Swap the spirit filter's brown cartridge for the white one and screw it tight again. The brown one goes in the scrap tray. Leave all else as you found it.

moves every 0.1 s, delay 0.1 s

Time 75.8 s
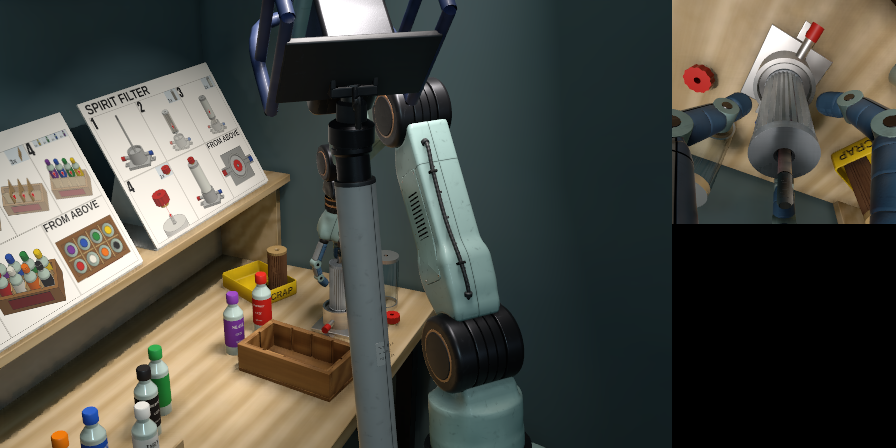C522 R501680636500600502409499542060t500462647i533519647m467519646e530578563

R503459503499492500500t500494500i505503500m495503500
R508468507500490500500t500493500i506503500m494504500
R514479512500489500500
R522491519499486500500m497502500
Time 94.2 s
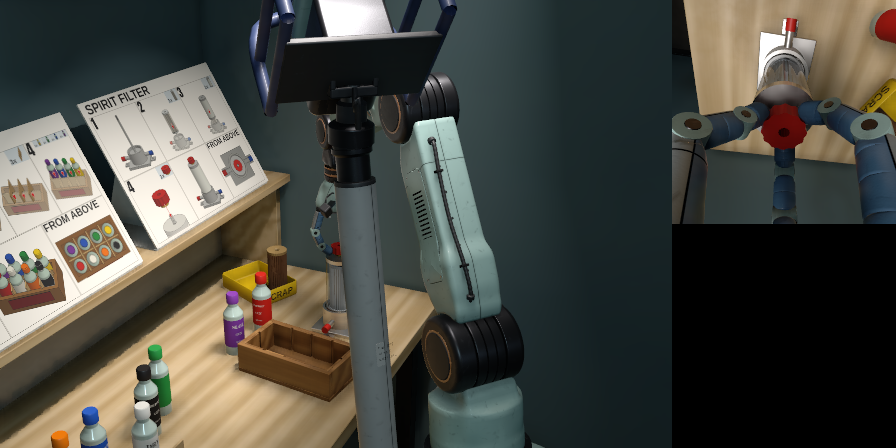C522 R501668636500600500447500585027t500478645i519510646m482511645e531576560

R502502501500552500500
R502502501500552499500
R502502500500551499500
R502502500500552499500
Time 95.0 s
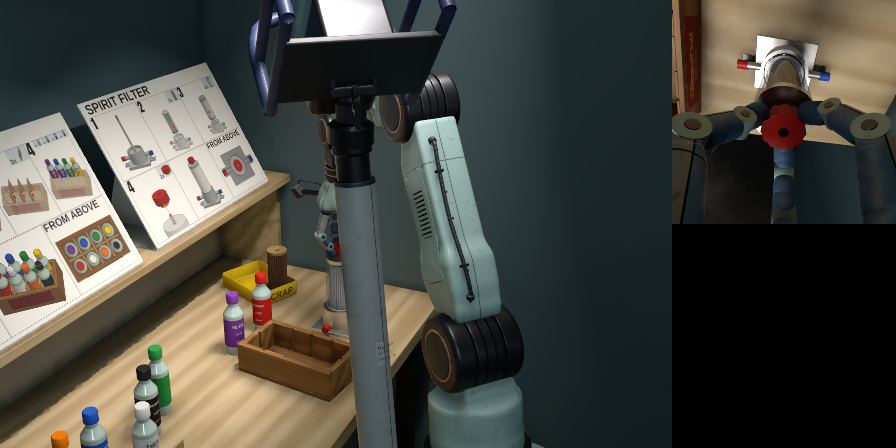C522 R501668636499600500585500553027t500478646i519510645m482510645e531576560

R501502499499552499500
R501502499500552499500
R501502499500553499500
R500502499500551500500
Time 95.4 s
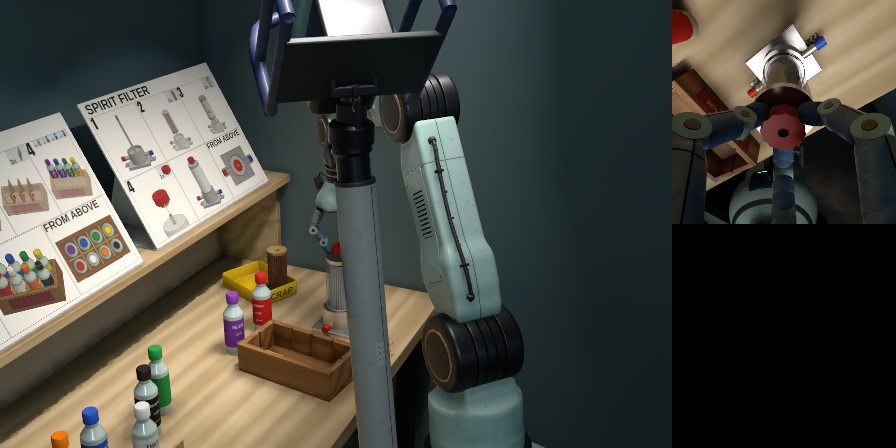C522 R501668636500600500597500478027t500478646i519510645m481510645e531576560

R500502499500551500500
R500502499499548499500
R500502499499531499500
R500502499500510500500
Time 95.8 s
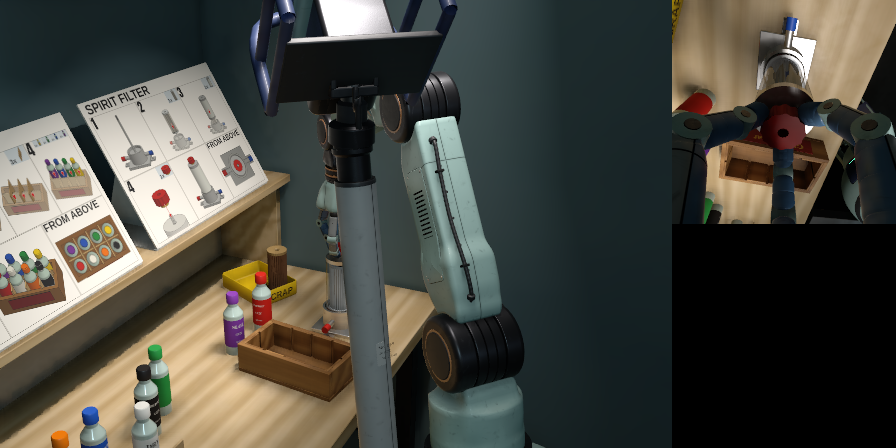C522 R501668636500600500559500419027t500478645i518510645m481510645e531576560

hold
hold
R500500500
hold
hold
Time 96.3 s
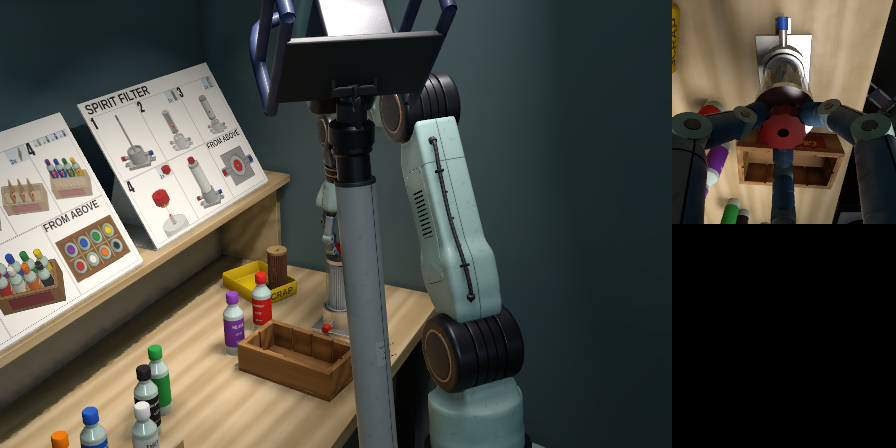C522 R501668636500600500556500417027t500478645i518511645m481510646e531576560

Ri476486485m524487486
R500501499500499500500t500513495i485491493m515492493
R500501499500498500500t500502499i497498499m503498499
R500502499500489500500t500498500i501501500m499501500
R499502499500469500500t500496500i503502500m497502500
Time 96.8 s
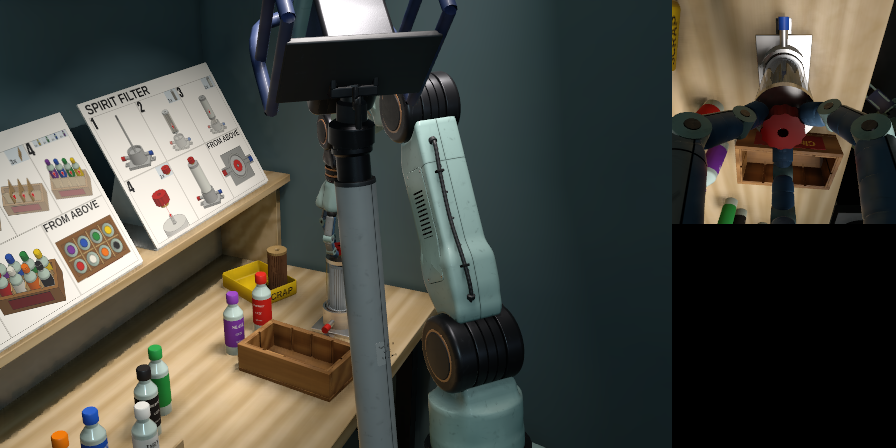C522 R501668635500600500562501422030t500476646i519511646m480510646e531576560

R499501499500453500500t500496500i504502500m496503500
R500500500500447500500
R500500501500446500500t500499500
R500500501500446500500i502501500
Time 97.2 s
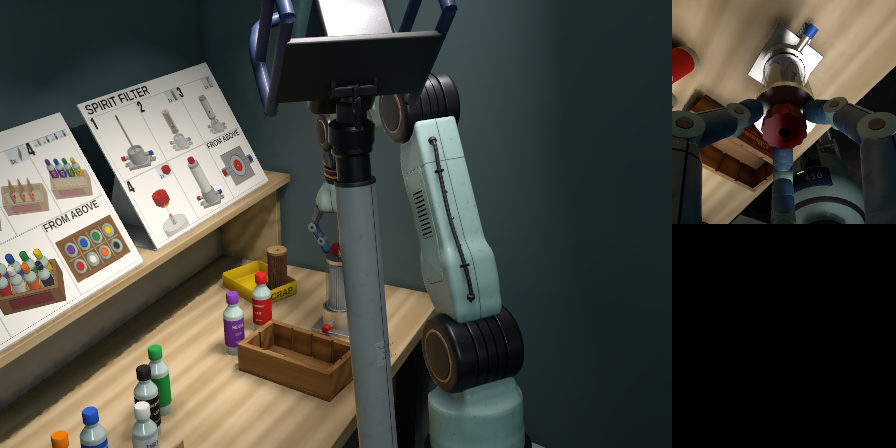C522 R501669635500600500599500486038t500473646i523513646m476513646e531576560

R500500500500447500500t500499500i502501500m499502500
R500500500500447501500t500498500i502501500m499502500
R500500500500446501500
R501499500500447500500t500498501i501501501m499501501
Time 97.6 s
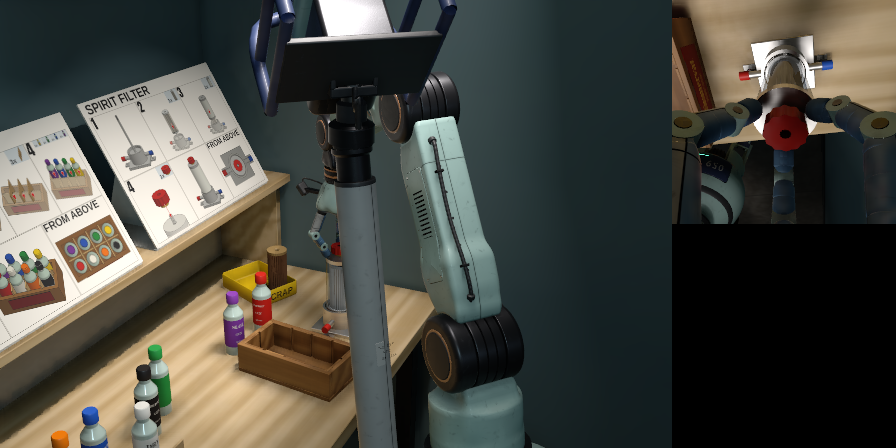C522 R501669635500600500578500563041t500471646i525514646m475514646e531576560

R500499500500447500500
R500500500500446500500
R500500500500446500500
R500500501499446500500
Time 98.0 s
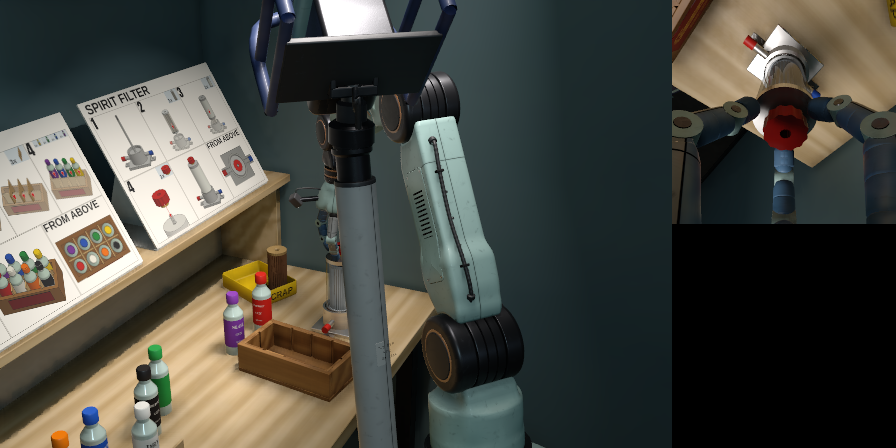C522 R501668635500600501507499600044t500470647i526515647m474515647e531576560

R500500501499446500500
R500500500500447501500
R500500500500446501500
R500500500500446500500
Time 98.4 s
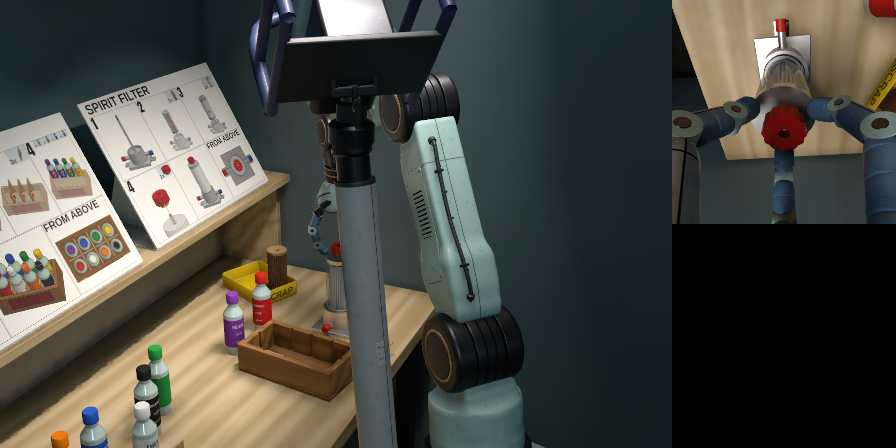C522 R501668636500600500433500574044t500470647i525515647m474515647e531576560

R500500500500446500500
R500500500500446500500
R500500500500446501500
R500500500500446501500
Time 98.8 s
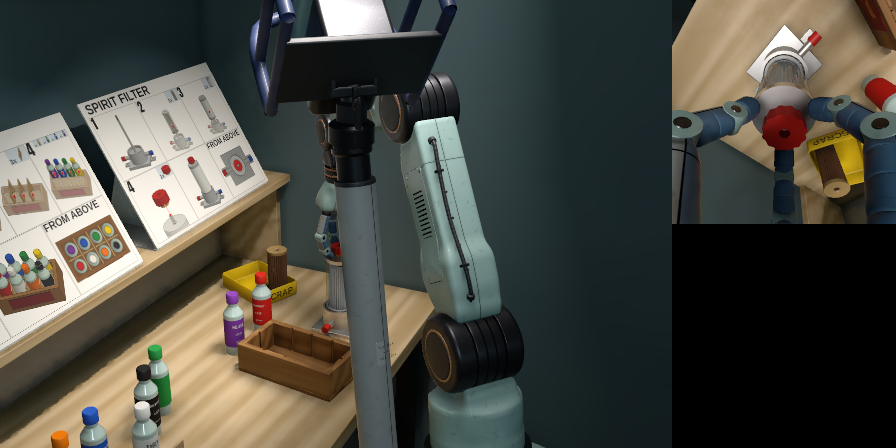C522 R501668636500600500400500501044t500470647i525515647m474515647e531576560

R500499500500447500500
R500499500500447500500
R500500500500446500500
R500500500500446500500
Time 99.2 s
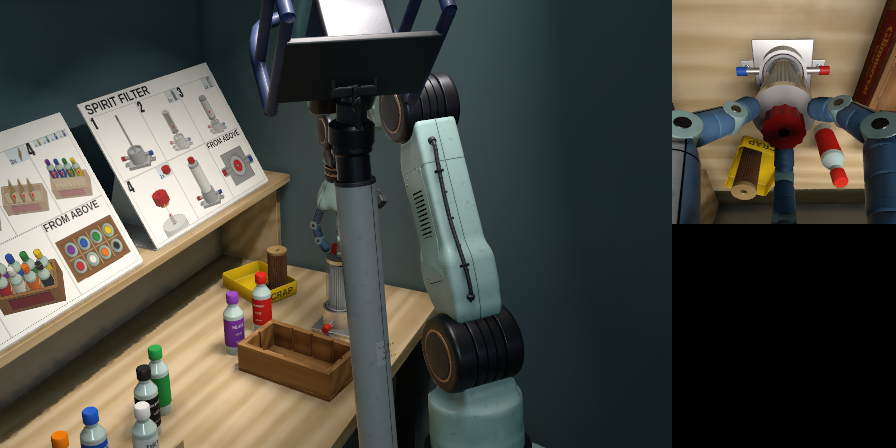C522 R501668636500600500431500427044t500470647i525515647m474515647e531576560

R500500500500447501500t500506500i495497500m505497500
R500500500500446501500
R500500500500454500500t500506500i495497500m505497500
R500500500500475500500t500506500i495497500m505497500
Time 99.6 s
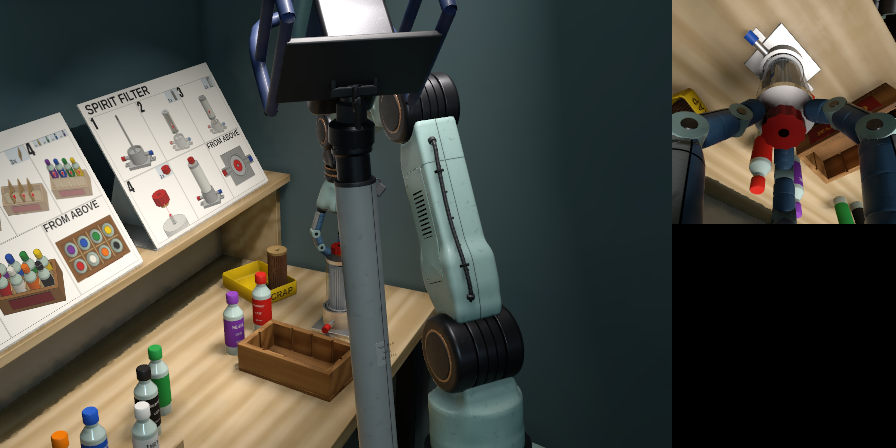C522 R501668636500600500501500400033t500475647i521513647m478513647e531576560

R500500500500493500500t500506500i495497500m505497500
Rt500503499i497498499m503498499
Rt500510495i487492493m514492493
Rt500518490i478486486m523487486
Rt500522488i473484482m527484482
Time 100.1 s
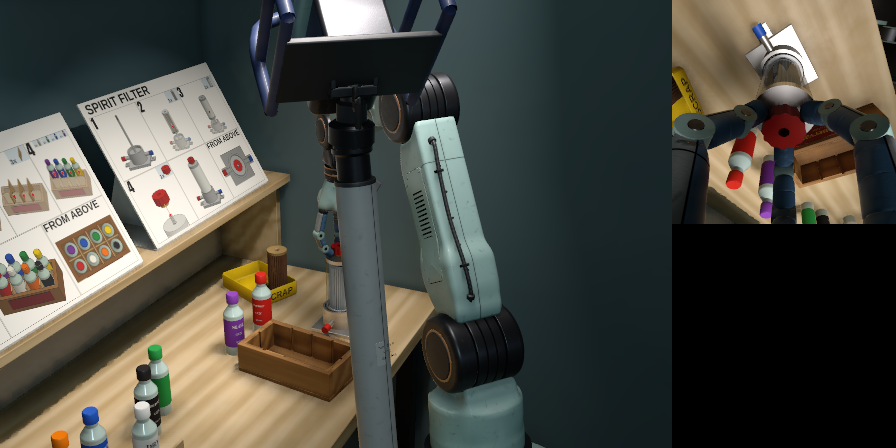C522 R501668636500600500507500400028t500478647i519511647m481511647e531576560

Ri474485483m526485483
R500499500500509500500
R500499500500530500500
R500499500500547500500t500520490
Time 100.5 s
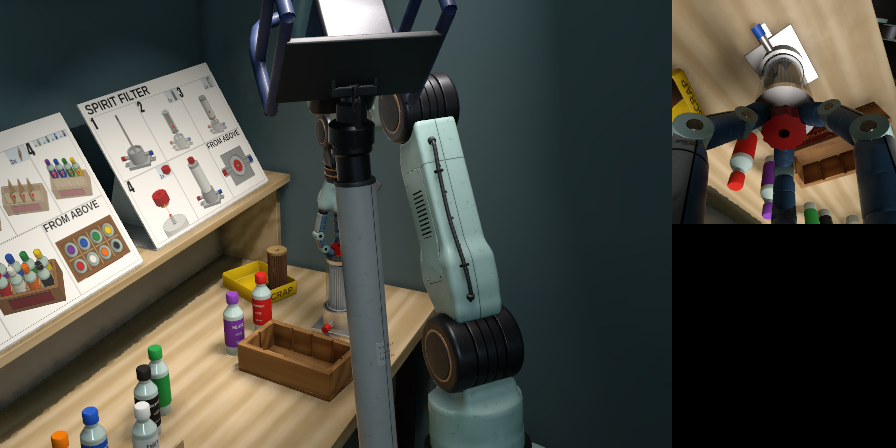C522 R501668636500600500495500400027t500479646i518511646m481511646e531576560

R500499500500552500500
R500499500500554499500
R500499500500555499500
R500499500500554499500
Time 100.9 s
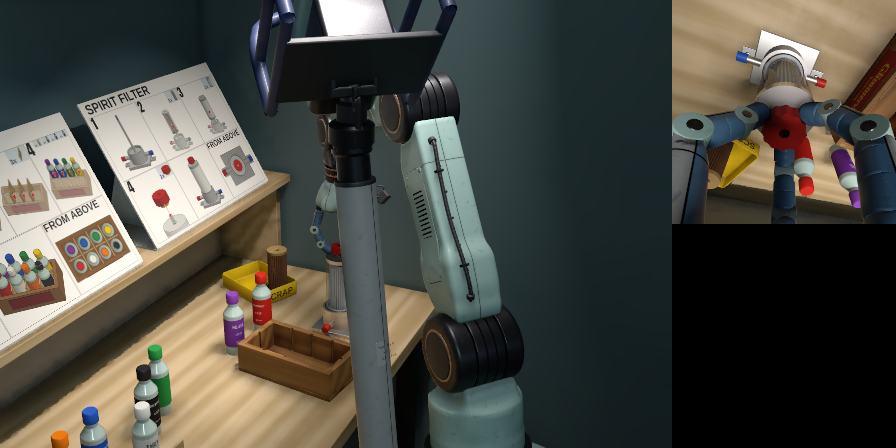C522 R501668636500600500425500434027t500479646i518511646m481511646e531576560

R500499500500554500500
R500499500500553500500
R500499500500554499500
R500499500500554499500
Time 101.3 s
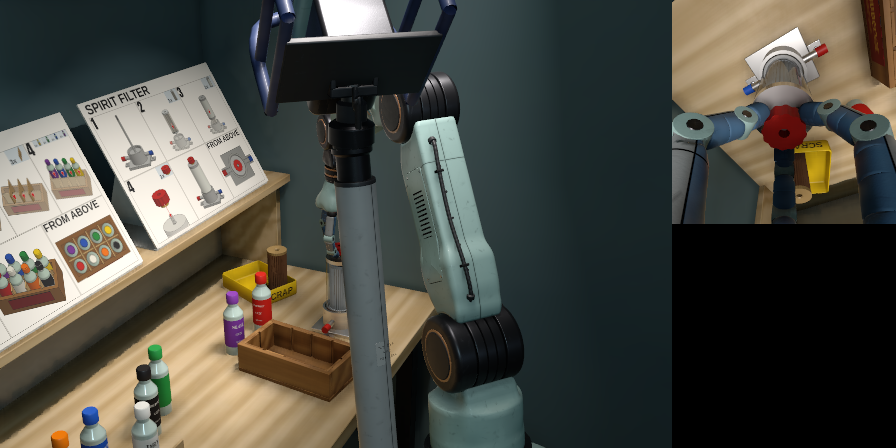C522 R501668636500600500400500510027t500479646i519511646m481511646e531576560

R501499500500554500500
R501499500500554500500
R500499500500554499500
R500499500500554499500
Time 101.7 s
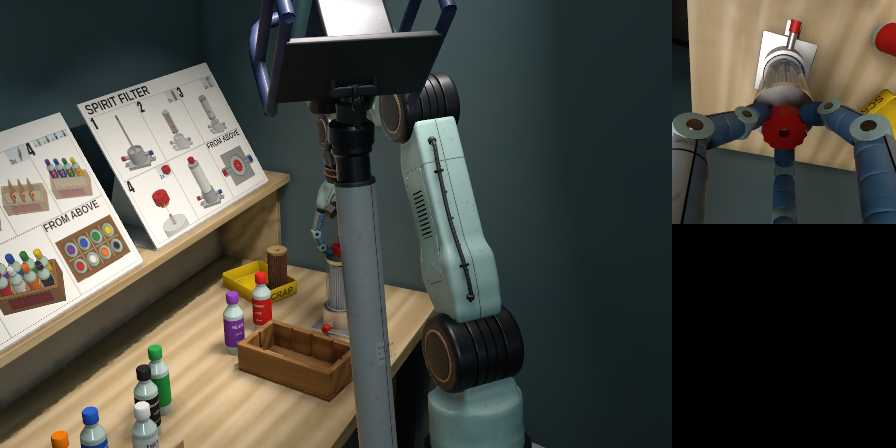C522 R501668636500600500440500580027t500479646i519511646m482511646e531576560

R501499500500554500500
R501499500500553500500
R501499500500554500500
R500499500500554499500
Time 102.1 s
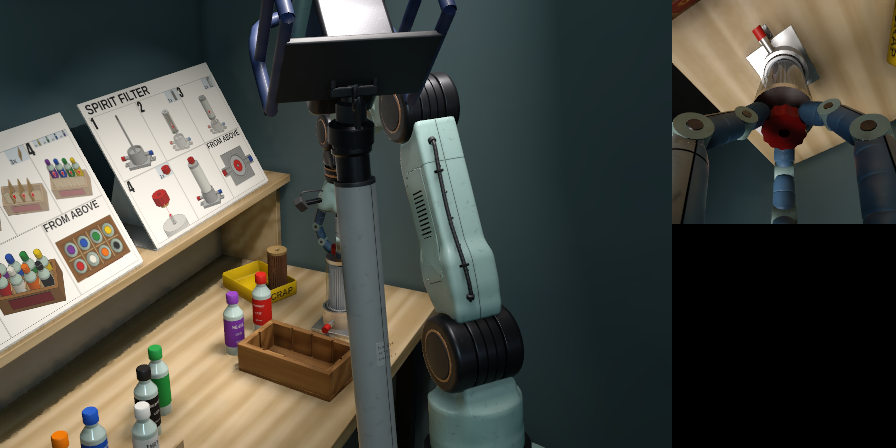C522 R501669636500600500517500599027t500479646i519511646m482511646e531576560

R500499500500554499500
R501499500500555500500
R501499500500555500500
R501499500500554500500
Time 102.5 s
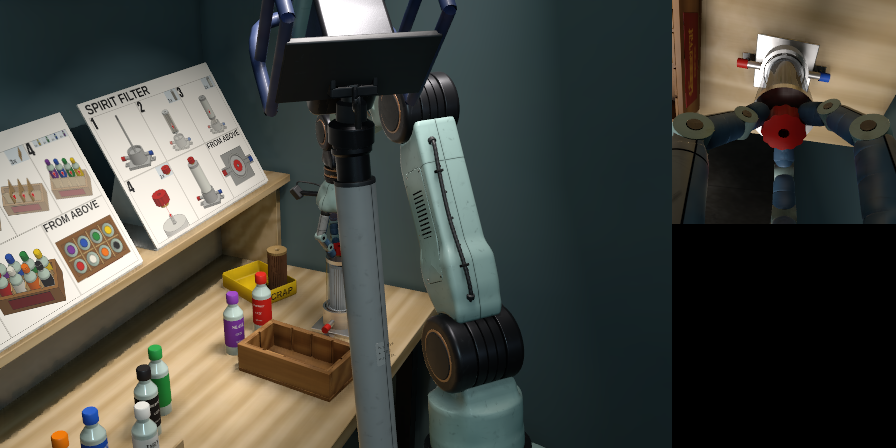C522 R501669636500600500584500554027t500478646i519511646m481511646e531576560

R500499500500553500500
R500499500500554499500
R500499500500553499500
R500499500500554500500
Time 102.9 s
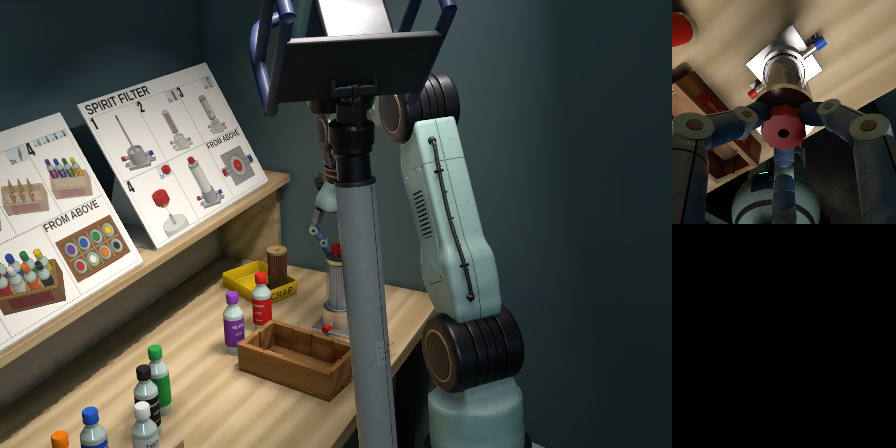C522 R501669636500600500597500476027t500478646i518511646m481511646e531576560

R501499500500555500500
R501499500500545500500
R500499500500525500500
hold
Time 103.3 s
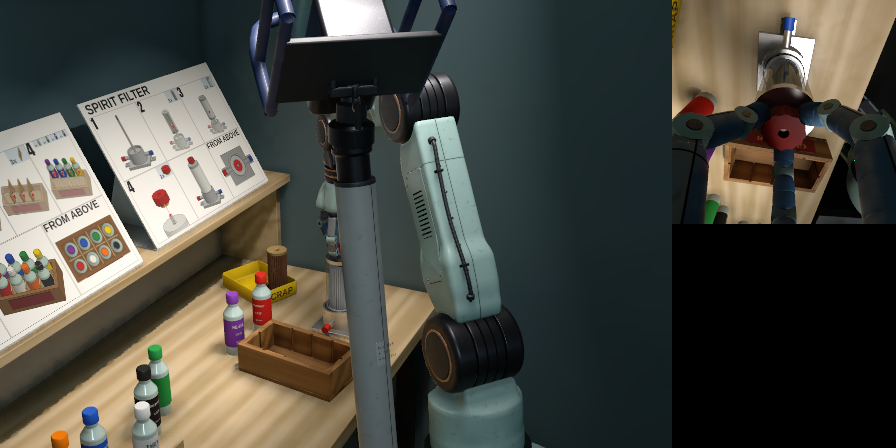C522 R501669636500600500557500418027t500478646i518511646m481511646e531576560

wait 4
R500498500
hold
hold
R501498500500499500500t500513495i484491492m516490492
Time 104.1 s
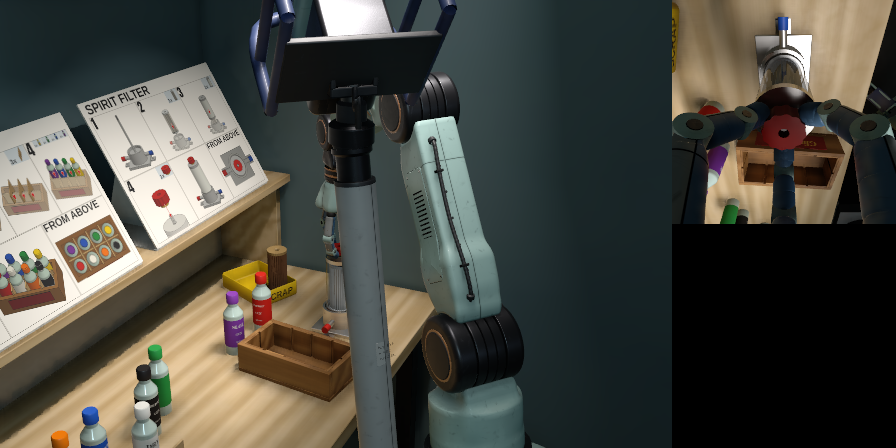C522 R501669636500600500556500417027t500479646i518511646m481511646e531576560

R501498500500493500500t500502499i497498499m503498499
R500498500500475500500t500498500i502501500m499501500
R500499500500457500500t500496500i504501500m498503500
R500499500500448500500t500494500i507503500m495504500
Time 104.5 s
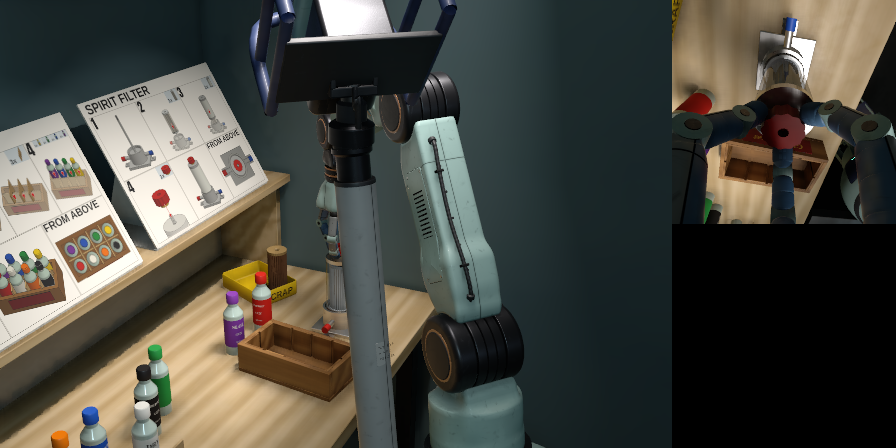C522 R501668636500600500582500443032t500476646i520512646m479511647e531576560

R500500500500446500500t500493500i507503500m495504500
R500501500500445501500t500496500i505502500
R500501500500446501500i502501500
R500500500500447500500
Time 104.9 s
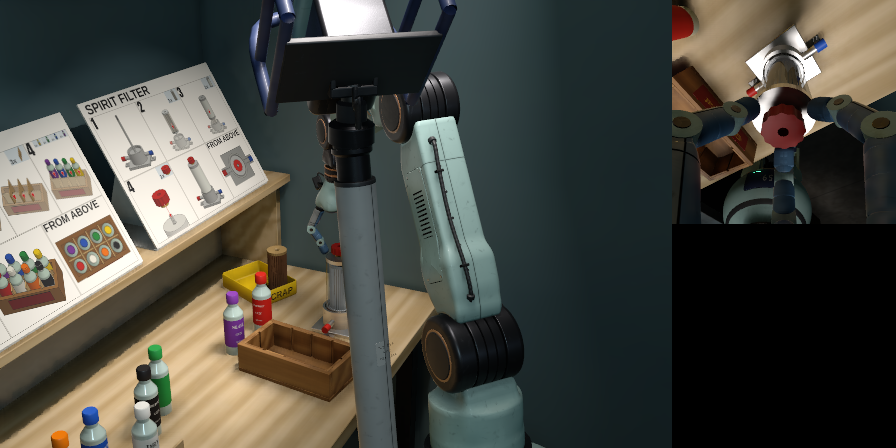C522 R501668636500600500598500521044t500470647i526515646m474515647e531576560

R500500500500446500500
R500500500500447500500
R501500500500446500500
R500500500499447501500
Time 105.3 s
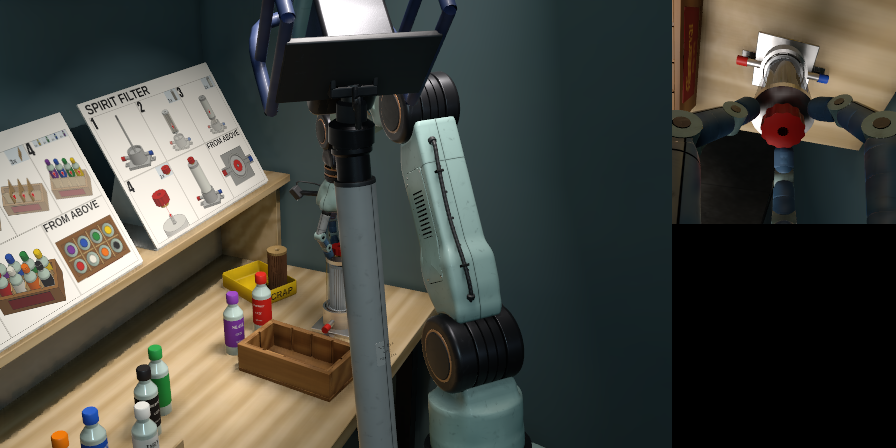C522 R501668636500600501551499586044t500470647i526515646m474515647e531576560

R500500500499447501500
R500500500500446500500
R500500500500447500500
R500500500500447500500
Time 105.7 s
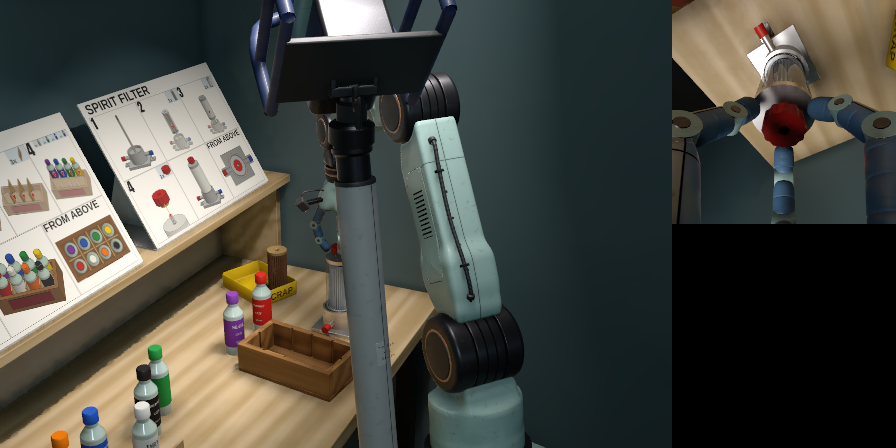C522 R501668636500600500473500596044t500470647i526515646m474515647e531576560

R500500500500447501500
R500500500500446501500
R500500500500447500500
R500500500500447500500
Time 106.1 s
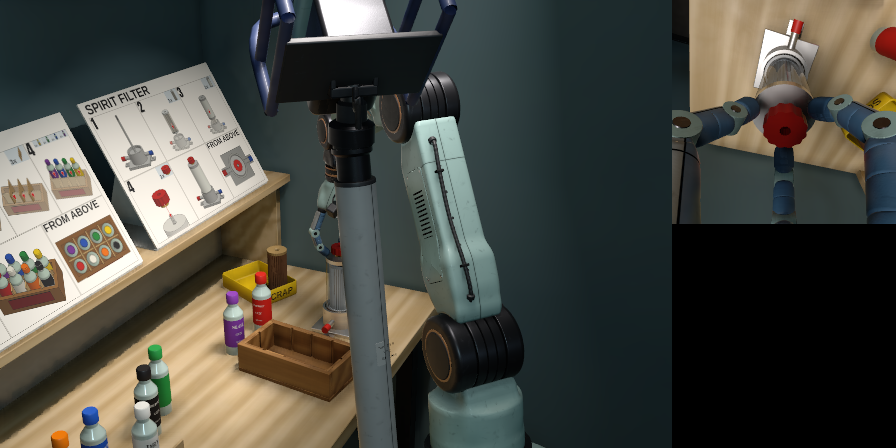C522 R501668636500600500411500546044t500470647i526515646m474515647e531576560

R500500500500446500500
R500500500500447500500
R500500500500446501500
R500500500500445501500
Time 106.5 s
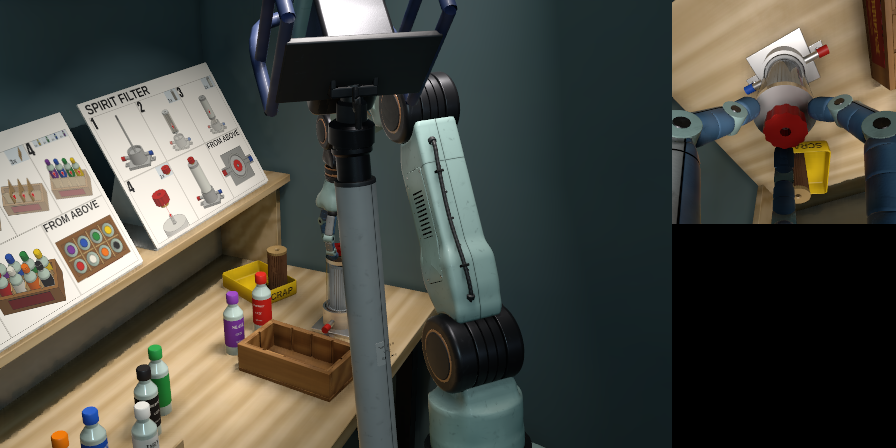C522 R501668636500600500406500467044t500470647i526515646m474515647e531576560

R500500500500446500500
R500500500500446500500
R500500500500447500500t500505500i496498500m505497500
R500500500500448501500
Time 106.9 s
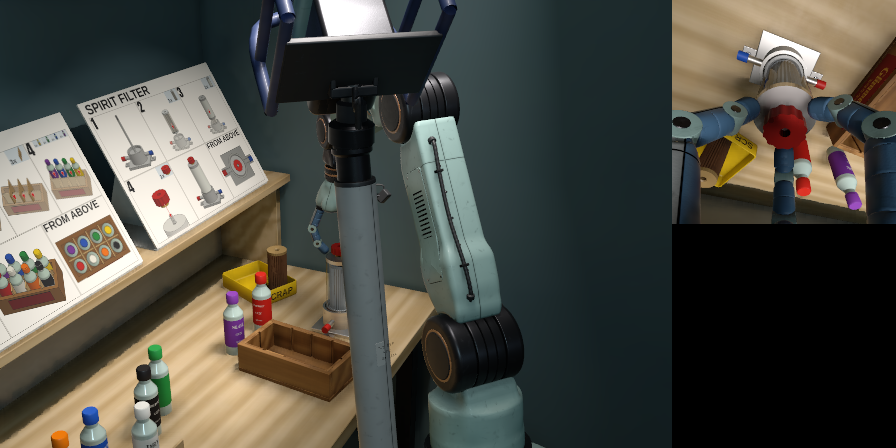C522 R501668636500600500460500408043t500471647i525515646m474515647e531576560

R500500499500451501500t500505500i496498500m505497500
R500500500500468500500t500505500i496498500m505497500
Rt500505500i496498500m505497500
R500500500t500505500i496497500m501500499
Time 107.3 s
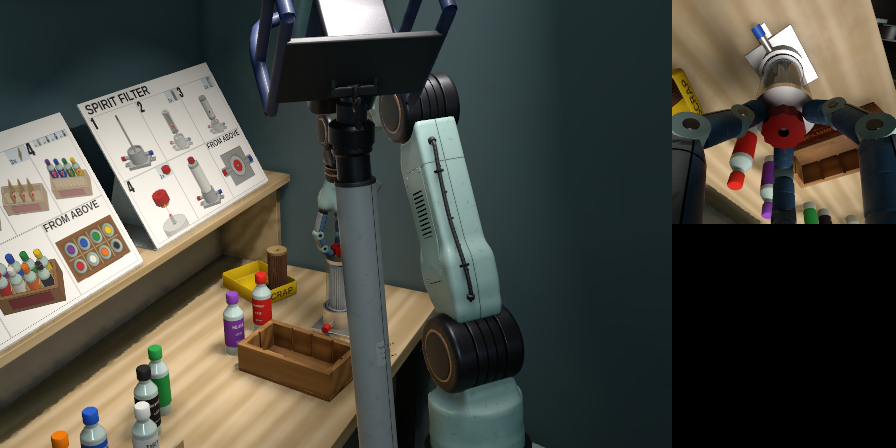C522 R501668636500600500507500400032t500477647i521512647m479512647e531576561

Rt500499500i499499500
Rt500508496i491494495m512493494
Rt500515493i483490491m521488490
Rt500517493i482490490m522488489
R500500500500503500500
R500500500500522500500t500515493
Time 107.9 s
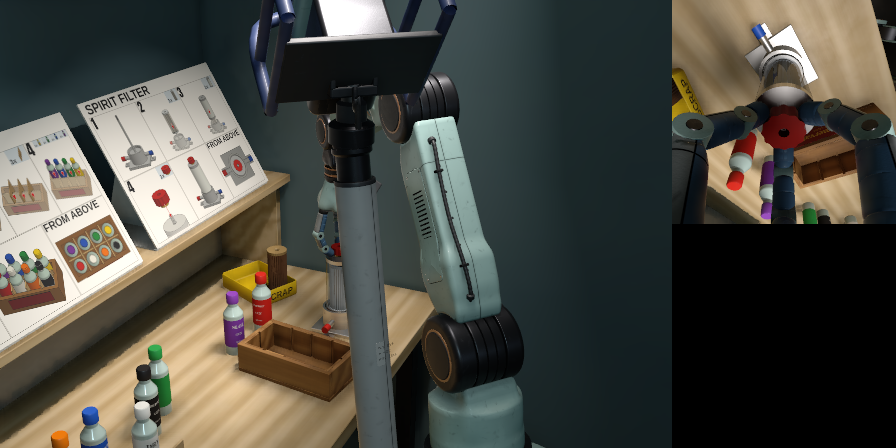C522 R501668636500600500506500400028t500479646i519511646m480511646e531576561

R500500499500543500500m520488490
R500500499500553500500t500515493i480491490m520486489
R500500500500553499500t500518491i477490488m522485487
R500500500500554499500t500520490i475489486m524484485
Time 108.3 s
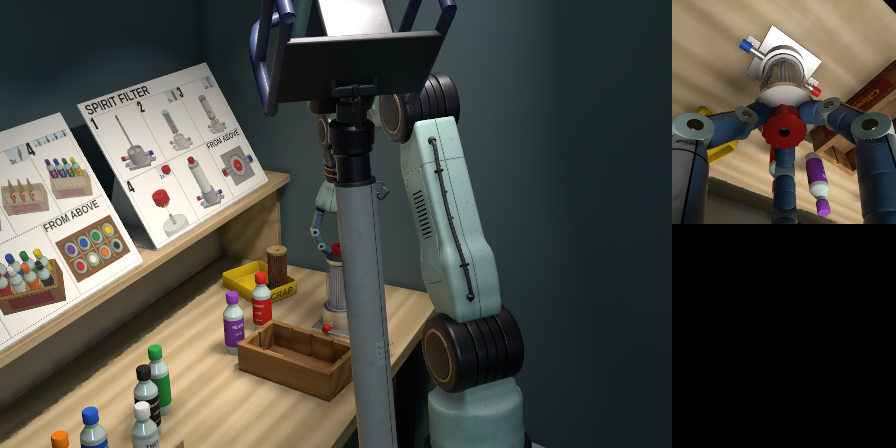C522 R501668636500600500445500417027t500479646i520510646m481512646e531576560

R500500500500553500500t500521490i474488485m526483484
R500500500500554500500m525483484
R500499500500553499500
R500500500500554499500
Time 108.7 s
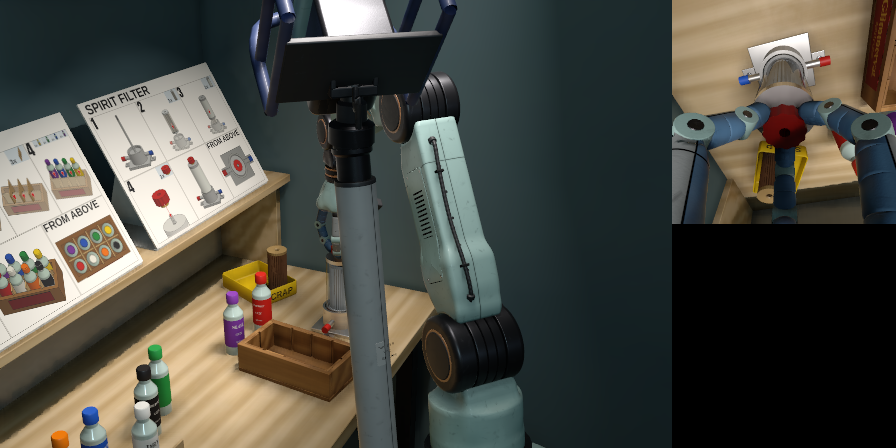C522 R501668636500600500402500483027t500479646i519511646m481512646e531576560

R500500500500555500500
R500499500500554500500
R500500500500554500500
R500500500500555500500
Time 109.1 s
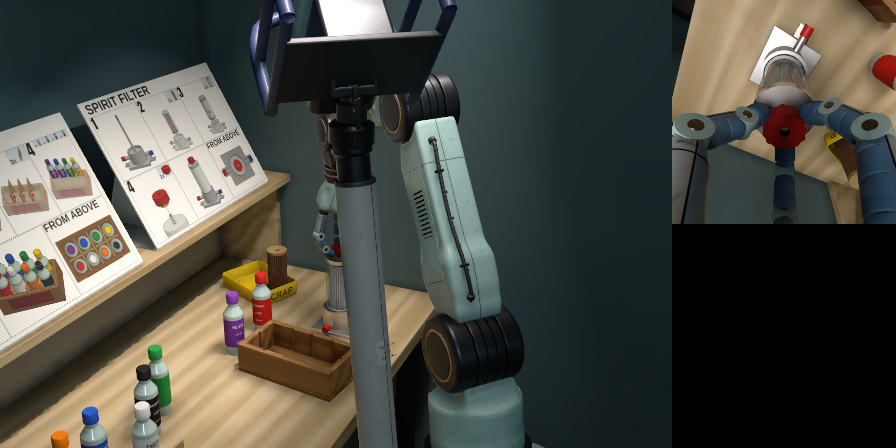C522 R501668636500600500420500560027t500479646i519511646m482512646e531576560

R500500501500555500500
R500500501500553499500i473488484m524482484
R500500500500554499500
R501500500500553500500
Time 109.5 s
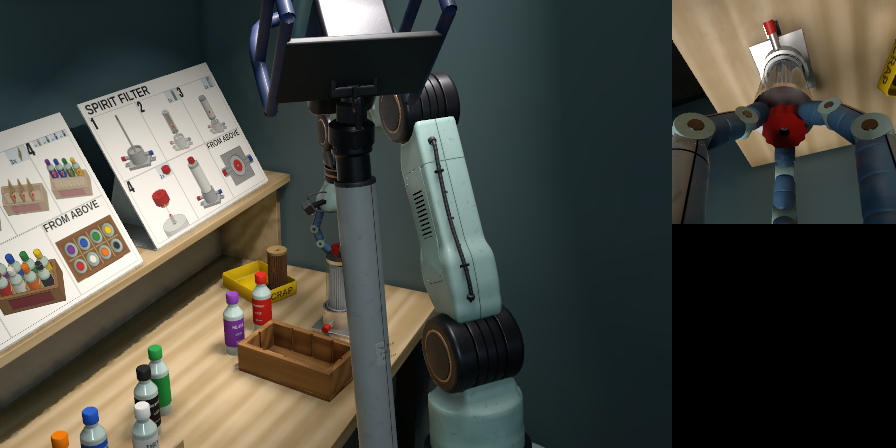C522 R501668636500600500491500600027t500479646i519510646m481511646e531576560

R501500500500553500500
R501500500500553500500
R501500500500555500500
R501500500500555500500
